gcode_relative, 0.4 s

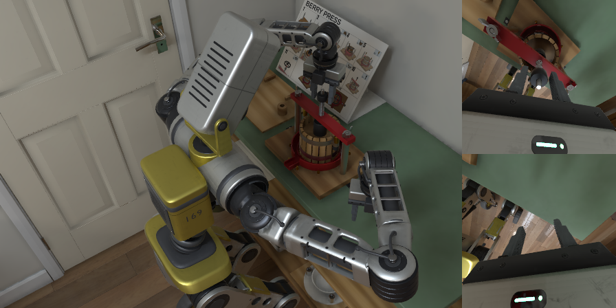R 331 -271 151, 0 0 -100, 69 -73 0, 58. L 462 84 256, -1 0 -100, 42 -91 0, 44. Base. Camera -283 -771 1198, 31 62 -72, 85 -52 -9

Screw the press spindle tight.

T2 G91 G1 X0.3 Y0.0 Z0.2 A0.2 B-0.2 C46.5 S43.9
